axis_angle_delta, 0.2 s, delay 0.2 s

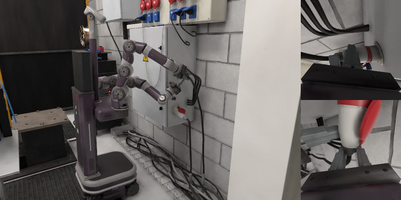R 553 -369 988, 86 14 -48, 49 -1 87, 32. L 549 -316 958, 82 0 57, -26 89 37, 0. Camera -475 -1574 1271, 49 83 -28, 86 -51 -2

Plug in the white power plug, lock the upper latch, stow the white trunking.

right position: -0.8 0.6 2.2; rotation: -0.79 -0.56 0.26 3.1; gripper: 2.1
left position: -0.2 0.2 0.8; rotation: 0.07 -0.95 -0.31 0.4; gripper: 0.0
